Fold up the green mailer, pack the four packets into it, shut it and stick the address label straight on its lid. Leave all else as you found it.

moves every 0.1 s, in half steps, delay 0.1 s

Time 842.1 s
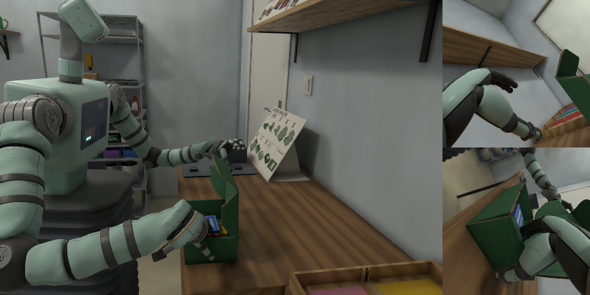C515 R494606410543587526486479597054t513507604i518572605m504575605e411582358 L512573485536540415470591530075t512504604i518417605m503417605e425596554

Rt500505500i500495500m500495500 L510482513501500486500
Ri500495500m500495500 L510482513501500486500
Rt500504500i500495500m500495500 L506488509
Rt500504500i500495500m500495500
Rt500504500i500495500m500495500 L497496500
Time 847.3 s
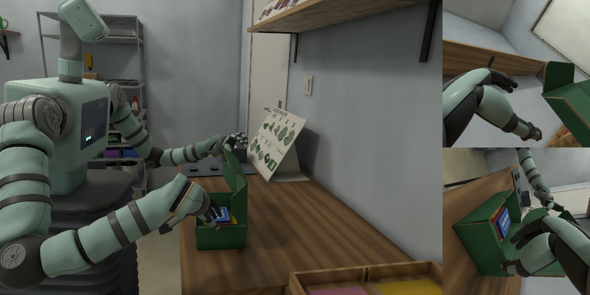C515 R497595420552581525487479597031t513517604i517561605m503561605e415583360 L514569488540536416479593530075t512504604i518417605m503417605e427596552

hold
R500496497t500497500i500502500m500503500 L497496500
R500488480501500496500t500492500i500508500m500509500 L491496498498496499500
R502480461502500491500t500487500i500513500m500514500 L485498496498494499500
R504476452502500491500t500483500i500517500m500517500e490496490 L482498497500494500500
R508476450503498492500t500483500i500518500m500518500 L481498498
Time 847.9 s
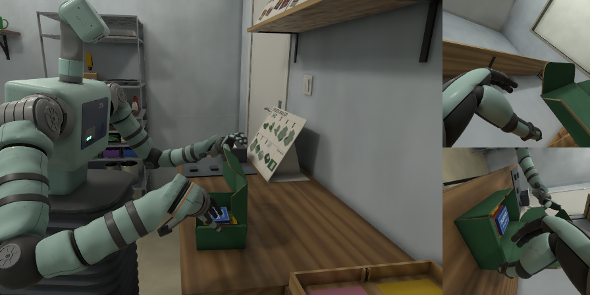C515 R498592413556579526486478597056t513506605i518574606m503574606e413582358 L512569487543535417479593529075t512504604i518417605m503417605e424597552

R508478453503498492500t500484499i500515499m501516500 L483498499500496500500
R510476457502500491500i500509498 L484498498500494500500
R519480465503500490500 L484498498500494500500
R529482475504498491500t500498499 L483498499500494500500
R534484478506498492500 L483496499498494499500
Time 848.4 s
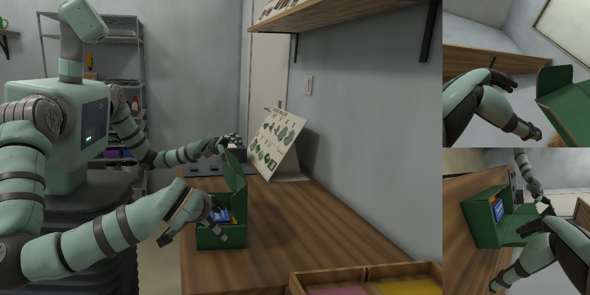C515 R503587403561573529483476596081t512490604i518589604m504590606e414580357 L509570486547536419477593528075t512504604i518417605m503417605e420599553

R535484481506498492500 L483496499498496499500
R532488494 L489496502
R529492512501502496500
R525494519
R521494519
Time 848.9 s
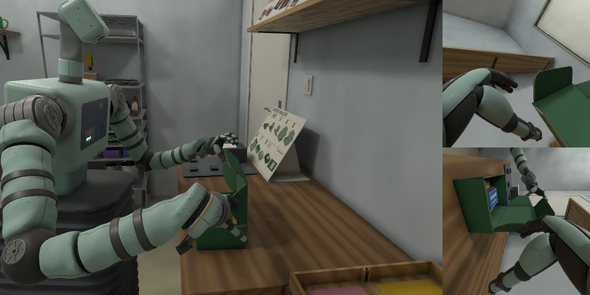C515 R512585402565569533481473594081t512490603i518589604m504590606e422579360 L506570486549535420477593527075t512504604i518417605m503417605e417600553

R512494511
hold
hold
hold
hold
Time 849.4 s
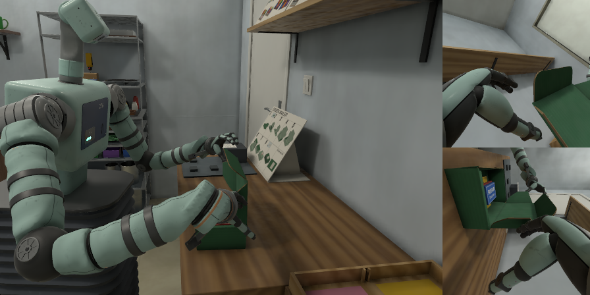C515 R515584403565569532481474595081t512490603i518589604m504590606e423579361 L506570486549535420477594527075t512504604i518417605m503417605e417600553

hold
L499498502
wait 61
R496496505 L494498498
R494496508 L489498494
R491498508 L486496492
R490498507501500498500 L489496492
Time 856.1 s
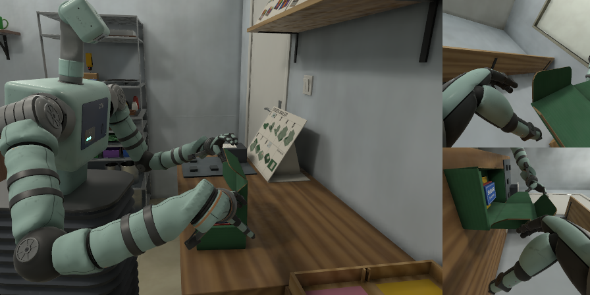C515 R514584404565569532481474595081t512490603i518589604m504590606e423580361 L505570485549535420477594527075t512504604i518417605m503417605e416601553

R491498508506500502500 L492498491499502502500
R490502510510500503500 L492498494499506502500
R490502510512502504500 L494498495500508503500
R490502510514502505500 L492498494499510504500
R489502512514502505500 L493498492498512503500
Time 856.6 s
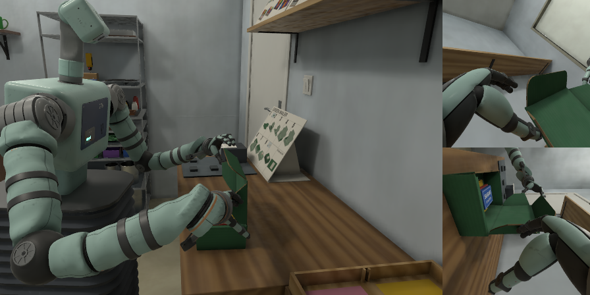C515 R512585407563568538483465592081t512490603i518589604m504590606e420582362 L503570483544536418476593528075t512504604i518417605m503417605e417600553

R490502513514502505500 L494496491496514505500
R490504513515502507500 L494496491496514505500t501500500
R489504512515502507500 L496498492496514505500
R489502512514502505500 L496498492498514503500
R490500510512502504500i501501500 L496496492498512503500
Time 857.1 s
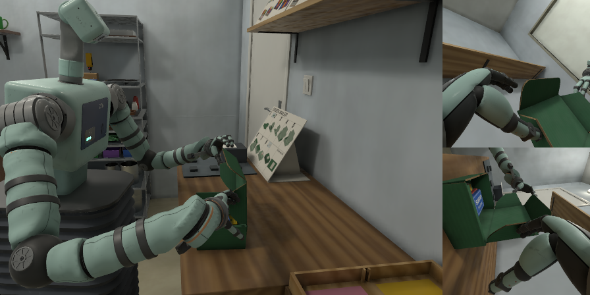C515 R509587410560566545487453587081t512490603i517588604m504590606e418586364 L502570480532535412476593528075t512505604i518417605m503417605e421599552

R493500510510502503500 L498496493498512503500
R493500510510502503500i501502499 L499498494499512504500t501499501
R493500510509500504500 L499496494499512504500
R496500509509500504500 L499496494496510505500
R496502509510500503500 L499498494496510505500
